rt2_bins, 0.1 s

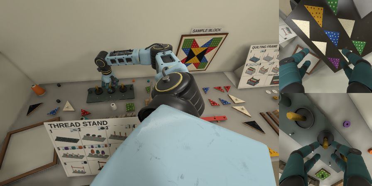R 475 -421 68, 0 0 -100, -20 -98 0, 27, tips 18 -22 131, 19 22 131, -19 22 132, -19 -22 131. L 434 316 313, 0 0 -100, 13 99 0, 80, tips 18 48 131, 19 -48 131, -19 -49 131, -19 48 131. Base. Head -64 52. Camera 87 -67 633, 27 -55 -79, -90 -44 0

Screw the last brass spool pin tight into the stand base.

0 128 126 128 128 128 141 191 128 128 128 128 128 128 128 128 128 128 128 128 128 128 128 128 128 128 70 128 128 128 128 128 128 128 128 128 128 128 128 128 128 128 128 128
